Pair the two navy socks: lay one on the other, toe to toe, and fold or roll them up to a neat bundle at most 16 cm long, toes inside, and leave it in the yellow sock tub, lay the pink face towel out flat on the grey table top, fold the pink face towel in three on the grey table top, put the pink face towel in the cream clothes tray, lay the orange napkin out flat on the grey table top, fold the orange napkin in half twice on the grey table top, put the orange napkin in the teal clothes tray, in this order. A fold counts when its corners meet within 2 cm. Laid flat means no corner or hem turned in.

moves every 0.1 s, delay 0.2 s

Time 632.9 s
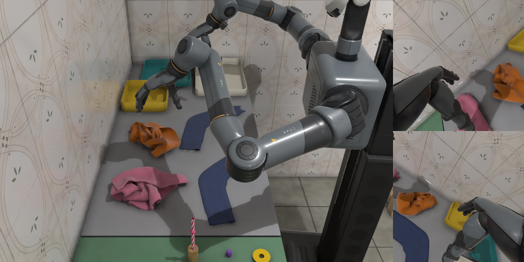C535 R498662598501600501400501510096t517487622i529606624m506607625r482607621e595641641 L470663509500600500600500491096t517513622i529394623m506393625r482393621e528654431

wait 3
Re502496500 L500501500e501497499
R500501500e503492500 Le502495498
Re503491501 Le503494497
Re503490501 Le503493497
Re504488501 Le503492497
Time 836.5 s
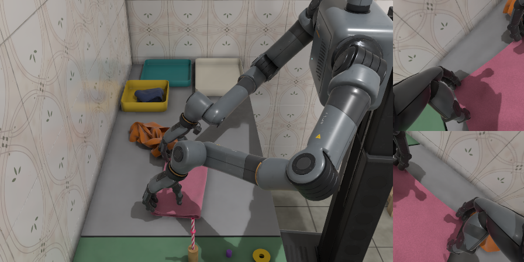C535 R481723516517599499402517507061t517508623i527585625m506585624r484585621e563666580 L476722460516599498598484488060t517492624i527416625m506415625r484415621e562645406

Li500499500m500499500
L500502499
hold
L500501499
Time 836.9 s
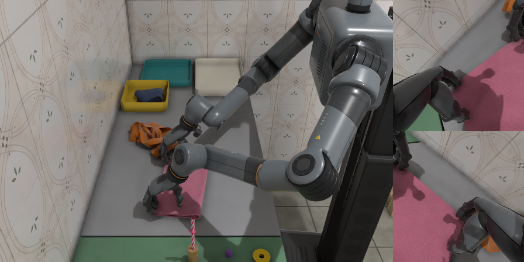C535 R481724516516599499402516507061t517508623i527585625m506585624r484585621e563666579 L476723461515599498598485487060t517492624i527416625m506416625r484415621e562645406

R500494500 L500496500
R499488500500499500500 L500491500500500499500i500498500
R498485500 L499487502m500498499
R497485499501500500500 L498485503i500499500m500499500
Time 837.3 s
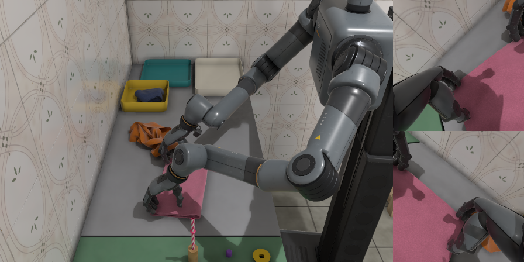C535 R481721516516599499402516506061t517508623i527585625m506585624r484585621e563666580 L476721461516599498598484487060t517492624i527415625m506415625r484415621e562645406

R495485497e492493499 L496485505i500501500m500501500
R492486495 L493486507m500501500
R490488494 L490487509
R489490494 L490489508
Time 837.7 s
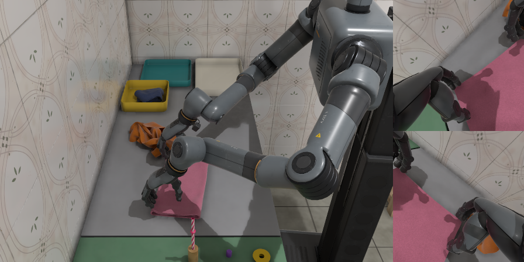C535 R480716515516599500402516506061t517508623i527585625m506585624r484585621e560663579 L475716462516599498598484488061t517492624i527415625m506415625r484415621e560643406

R493494496 L493493505
hold
R501499500
hold
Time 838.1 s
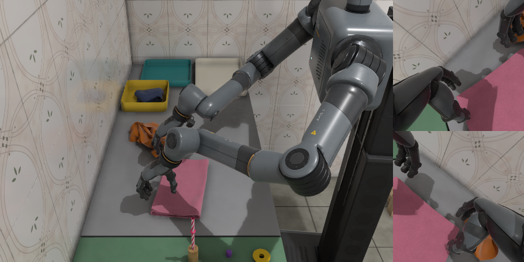C535 R476713513517599500402517506061t517508623i527585625m506585624r484585621e557661577 L471712465516599498598484487060t517492624i527415625m506415624r484415621e557642407

hold
hold
hold
Re499503501 Le499500498
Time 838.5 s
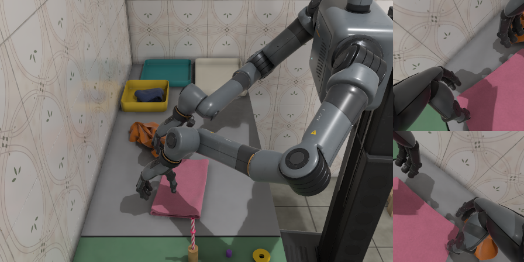C535 R476712513516599500402516506061t517508623i527585625m506585624r484585621e557661577 L471712465516599498598484487060t517492624i527415625m506415624r484415621e557642407

R500499500e499506502 Le499502497
Re498509502 L500499500e499505497
Re498511502 Le499507497
Re497513502 L500499500e499509496
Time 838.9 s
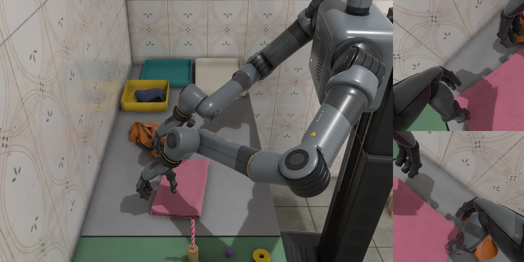C535 R476712513516599500402516506061t517508623i527585625m506585624r484585621e557664577 L471712465516599498598484488060t517492624i527415625m506415624r484415621e557643406

Re497515502 Le499510496
Re497516502 Le499511496
Re496516501 Le499511496
Re496516501 Le499511496
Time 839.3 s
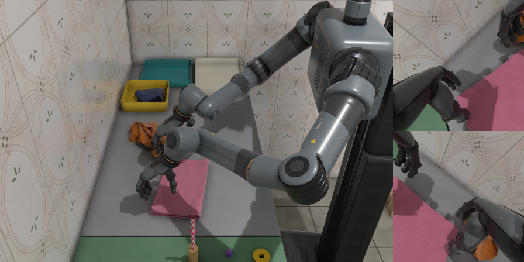C535 R476712513516599500402516506061t517508623i527585625m506585624r484585621e556670578 L471712465516599498598484487060t517492624i527415625m506415624r484415621e557648405

Re496516501 Le498511497
Re496515501 Le499511497
Re496513501 L500500500e499510498
R500500500e497511500 Le499509498
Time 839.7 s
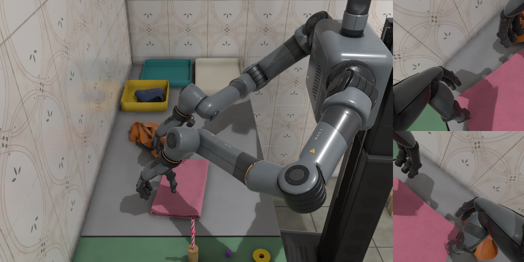C535 R476712513516599500402516506061t517508623i527585625m506585624r484585621e554677579 L471712465516599498598484487060t517492624i527415625m506415624r484415621e556653403

Re497509500 Le499507499
L500500500
Re499504500 Le499503499
hold
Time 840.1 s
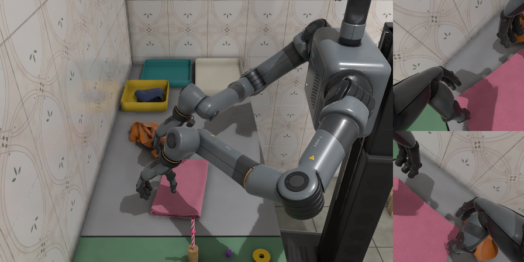C535 R476712513516599500402516506061t517508623i527585625m506585624r484585621e552681579 L471712465516599498598484487060t517492624i527415625m506415624r484415621e556655403

R501501500
hold
hold
hold
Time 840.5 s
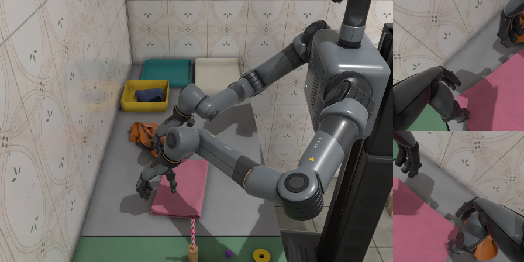C535 R476712513516599500402516506061t517508623i527585625m506585624r484585621e552681578 L471712465516599498598484487060t517492624i527415625m506415624r484415621e556656402

R497504501t500503500i500497500m500497500r500497500 L498504500500501499500t500498499i500503500m500503500r500503500
R495508501499499499500t500506500i500498500m500499500 L495508500500501498500t500497499
R493512501499499498500t500503500m500498500 L493512501500501498500t500501500i500501500m500500501
R493514501500499498500t500505500i500498500m500499500 L493514501500502498500t500495500i500504500m500502500
R494514500500499498500t500499500i500499500m500498500 L494515501500502498500t500499500i500501500m500501500
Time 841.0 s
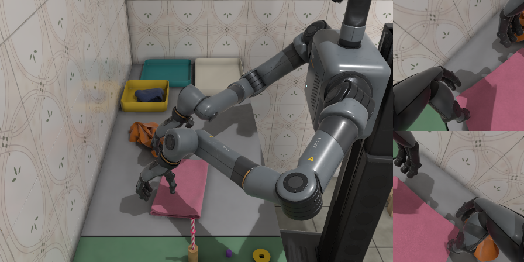C535 R475715513518598500402518505055t517512623i527583625m506584625r484583621e552681578 L470714465518598498597482487056t517490623i527418625m506418624r484417621e554657404

R497515500499500498500 L496514501500502499500
R499516500499500499500 L498515501
R500516500t500499500 L500515500500500500500i500499500
R501514500e501501502 L502514499
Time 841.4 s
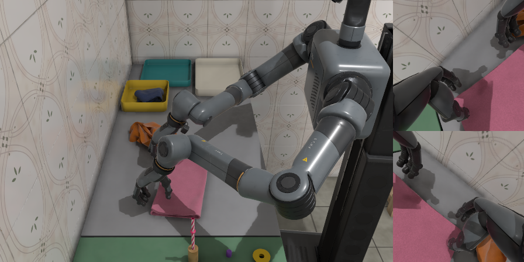C535 R473721514521598499402521505054t517512623i527582625m506582625r484583621e552682576 L468720465520598497597480483053t517489623i527419625m506418624r484418621e553660407

R502511500 L502511500
R501506500
L500501500
Re498498502
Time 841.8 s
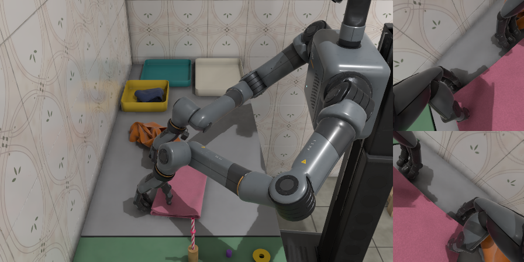C535 R473727513521598499402521504054t517512623i527582625m506582625r484583621e553682577 L468726465520598497597480484054t517489623i527418625m506418624r484418621e553662407

hold
hold
hold
L500501500
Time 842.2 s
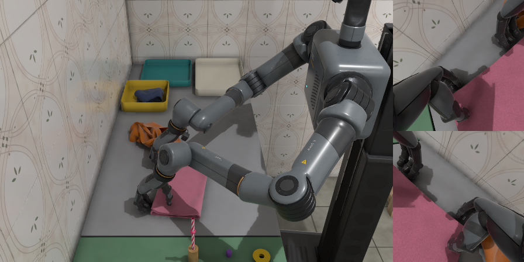C535 R473727513520598499402520504054t517512623i527582625m506582625r484583621e552682578 L468726465520598497597480484054t517489623i527418625m506418624r484418621e553662407

hold
R501502500 L501502500
L501502500
hold
hold
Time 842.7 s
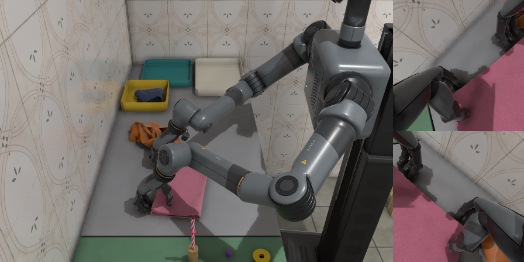C535 R473727513520598499402520504054t517512623i527582625m506582625r484583621e553682578 L468726465520598497597480484054t517489623i527418625m506418624r484418621e554662407

Rt500503500i500497500m500497500r500497500 Lt500497500i500503500m500503500r500503500
R501501500t500505500i500495500m500495500r500495500 L502502500t500495500i500505500m500505500r500505500
R503501500t500505500m500495500 L503502499t500495500m500505500
R504501500t500504500i500495500m500496500r500496500 L504501499t500495500i500505500m500504500r500504500
R504501500t500506500m500498500r501494500 L504501499i500502500m500501500r501506500
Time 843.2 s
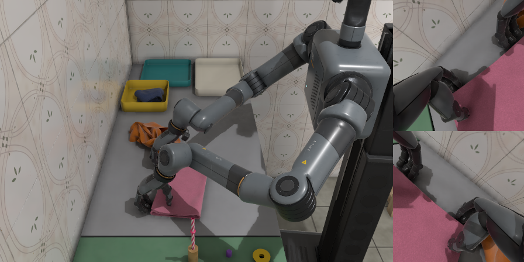C535 R474727513520598499402520504047t517515623i526579625m506578625r485578621e553682578 L469726465520598497597480484047t517485623i526421625m506422624r485422621e554662407

Rt501513498i499493499m500496499 Lt500490499i500505500m500502500
Rt501514498i499492499m500496499r500495500 Lt500488498i499507499m500504499r500505500
R500500500t501510498m500496499r500496500 Lr500503500
Rt500503500m500497500r500495500 L500500500t500495500m500504500r500504500
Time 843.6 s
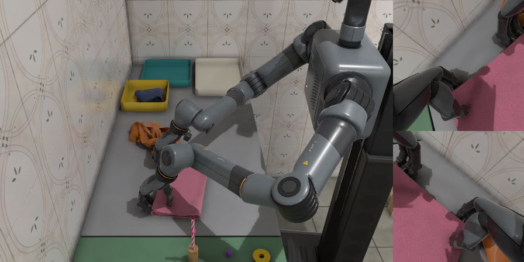C535 R475727513520598499402520504034t517523623i526574624m506574624r485573621e553683578 L470727465520598497597480484038t517479623i526425625m506424624r485427621e555662406

Rm500497500r500495500 Lt500499500r500504500
R501500500t500506499i500495499m500496500 L501500500t501491499i500506500m500505500r500504500
R503501500t501513497i499492498m500494499r500497500 L503501500t502481495i499512498m500508498r500503500
R504501500t501511497i499493499 L504501499t501483495r500503500
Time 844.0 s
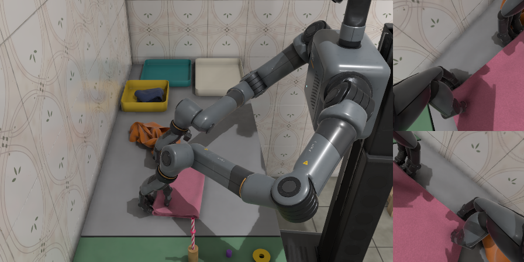C535 R475727513521598499402521504024t518529622i526569624m506570624r486567621e553683578 L470727465520598497597480484026t517472622i526431624m506429624r486432621e555662406

R504501500t500506499r500497500 L504500499t501490497m500506499r500504500
Rt500499501i500499501m500498501r500497500 Lt500500501i500502500m500503501r500505500
Rt499496502i500501501m500499501r500497500 Lt500504502i500500501m500501501
Rt499495502m500499501r500497500 Lt499505502r500503500
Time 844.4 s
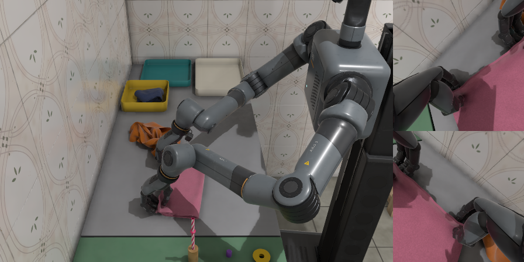C535 R476727513520598499402520504010t518537620i525563623m506566623r486564621e554683579 L471726465520598497597480484007t518461620i525438623m506436623r486436621e556662405

Rm500499500r500497500 Lt499505502i500500501m500501500r500503500
Rt499496501 Lt499505501
Rm500499500r500498500 Lt499504501r500502500
hold
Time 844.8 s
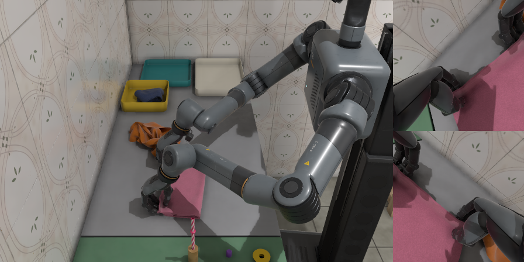C535 R476727513521598499402521504014t517533622i525564624m506565624r486561621e554683579 L471727465520598497597480484012t517466622i525437624m506437624r486440621e556662405

Ri500501501 Lr500501500
Rt500497501 Lt500502501
R501501500 Li500499500m500500501
Lt500502501
Rr500499500
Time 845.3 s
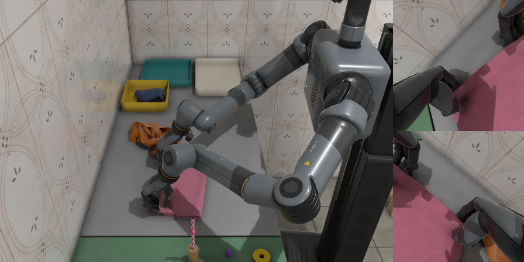C535 R476727513521598499402521504016t517532623i525565625m506564624r486559621e554683579 L471727465520598497597480484014t517468623i525437624m506437624r486441621e556662405

Lr500501500
Rt500501500i500498499m500499500 Lt500499500i500502500m500501500
Rt500510497i499493498m500496499 L501501500t501490497i499507498m500504498
R501501500t502520493i499488496m500494498 L502501499t502480493i499512496m500507497
R502501500t503526489i499485495m500492497 L502501499t503474489i499515494m500508496r500501500
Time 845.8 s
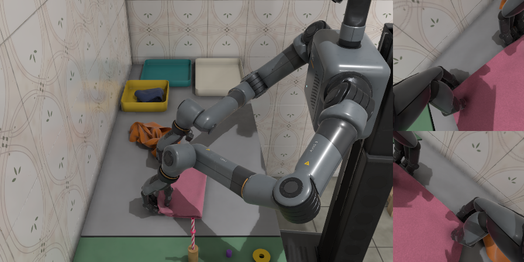C535 R476727513521598499402521504014t517532623i525563624m506563624r486559621e554683579 L471727465520598497597480484012t517467623i525438624m506438624r486442621e556662405

Rr500499500 L502500500m500507498
R501500500i499488496m500494498 L501501500i499512496
Rt502520492 Li499513496r500501500
R500501501i499487495m500494498r500498500 Lt503479491m500507497
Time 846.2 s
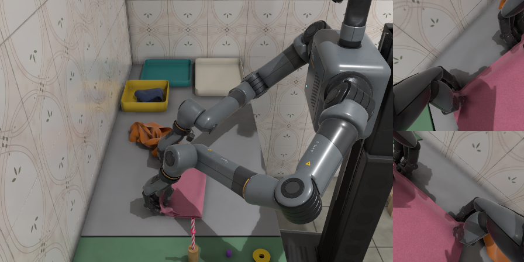C535 R477727513521598499402521504003t518540621i525559623m506559623r486558621e555684579 L472726464520598497597480484003t518460621i525441623m506441624r487443621e556662405

Rt503520491m500493498 Li499514495m500508497r500502500
Rt503521491i499486495m500492498r500498500 Lt503478491i499514495r500502500
Rr500498500 Lt503478490i499515494r500502500
Lm500508497
Rt503522490i499485495m500492497r500498500 Lt503477490m500509497r500501500
hold
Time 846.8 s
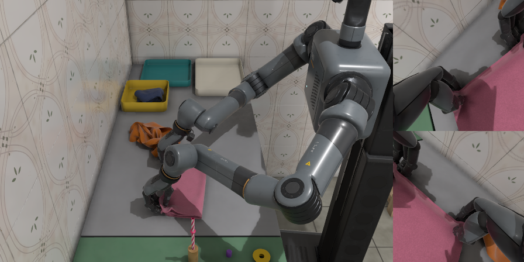C535 R477727513520598499402521504002t518540621i525559624m506558624r487555621e555684579 L472727465520598497597480484002t518460622i525441624m506442624r487446621e556662405

Li499516494r500501500
R500500500t503523490i499484494m500491497r500499500 L500500500m500509496r500501500
R501497500r500499500 L501497500t503477489
R501492500500500501500 L502492499500500501500t503476489i499517494m500510496r500501500
R502488500t503524489i499484494m500491496r500498500 L503489499
R503486500501500502500 L504486500500500502500r500501500
